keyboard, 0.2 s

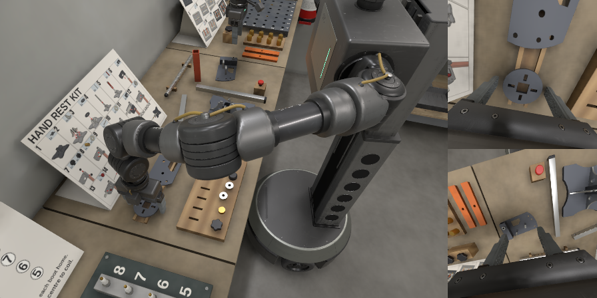R 58 582 1068, 0 100 0, -28 0 -96, 60. L -222 753 413, 0 100 1, 96 0 -27, 95. Base. Camera 771, 1 77 64, 100 -1 0

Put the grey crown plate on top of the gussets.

-
